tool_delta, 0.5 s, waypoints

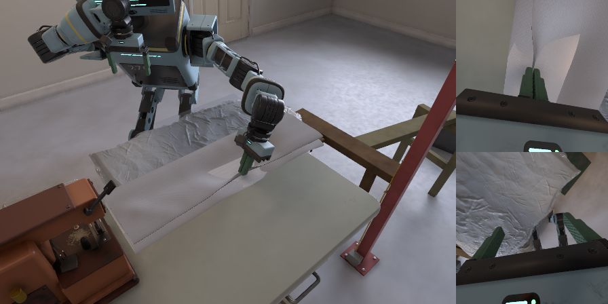R -335 470 971, 0 100 0, -99 0 12, 110. L 48 637 650, -28 95 -14, -60 -6 80, 2. Camera 875, 0 66 75, 100 0 0

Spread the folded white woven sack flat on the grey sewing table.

R500500501500500500500 L514497462518499504498
